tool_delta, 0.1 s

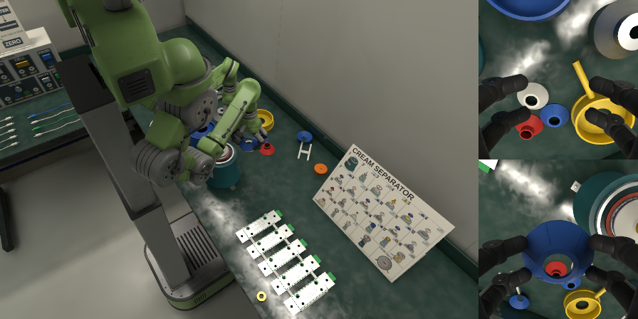R 17 886 819, 0 100 0, -92 0 39, 56, tips 19 -36 136, 18 37 136, -18 36 137, -18 -37 136. L -61 988 1100, 0 100 0, 10 0 99, 57, tips 18 36 137, 18 -37 137, -18 -37 137, -18 37 137. Base. Camera 1919, -2 77 64, 100 2 0

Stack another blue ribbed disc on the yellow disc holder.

R501530494500500495485t500505498i500490498m500491498r500510498 L500500500500500500500t500500500i500500500m500500500r500500500 B500500500
